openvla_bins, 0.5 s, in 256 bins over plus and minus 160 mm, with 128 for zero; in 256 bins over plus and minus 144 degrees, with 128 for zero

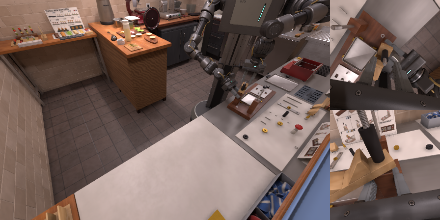R 517 -102 954, 60 77 -24, -77 45 -46, 32. L 517 -187 869, 0 70 71, -91 -30 30, 34. Base. Camera 1580, 0 -70 -71

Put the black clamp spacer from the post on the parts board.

128 128 128 128 128 128 51 128 145 146 128 128 128 80 128 128 128
